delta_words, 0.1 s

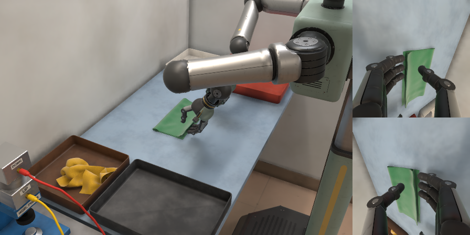R 164 861 1422, -48 84 26, 74 55 -40, 29, tips 0 -24 145, 23 23 146, 0 23 146, -23 22 146. L 50 860 1212, -48 84 25, -74 -54 40, 29, tips 0 24 145, 23 -23 146, 0 -23 147, -23 -22 146. Base. Camera 933, 0 56 83, 100 0 0

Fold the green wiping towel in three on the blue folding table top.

R left 12 up 4 away 5 tipnear 2 tipright 3 open 11t500494500i500505500m500505500r500506500 L left 11 up 5 away 7 tipnear 2 tipright 3 open 11t500506500i500494500m500494500r500495500 B500500500
